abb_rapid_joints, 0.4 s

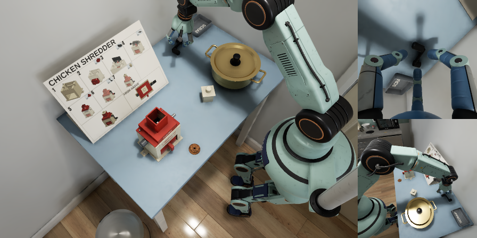R joints 37 39 77 9 49 -16, 506 -376 108, 17 -7 -98, 88 -43 18, 42, tips 0 -29 147, 25 15 147, -25 15 147. Torso joints 280. Base. Camera 318 470 961, 11 -47 -88, -98 -21 0
MoveAbsJ [37.2,38.9,76.6,9.3,48.6,-16.0], vmax, fine, tool0;
g_MoveTo 41.8;
Set_thumb [0.0,-28.9,146.5];
Set_index [25.1,14.7,146.6];
Set_middle [-24.8,14.6,146.5];
Set_torso [280.0];
Set_base [0.0,0.0,0.0];

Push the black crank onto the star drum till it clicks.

MoveAbsJ [42.3,48.1,65.2,11.8,49.4,-23.1], vmax, fine, tool0;
Set_thumb [0.0,-28.6,146.7];
Set_index [25.3,14.9,146.7];
Set_middle [-25.6,14.1,146.7];
Set_base [0.1,0.1,0.0];
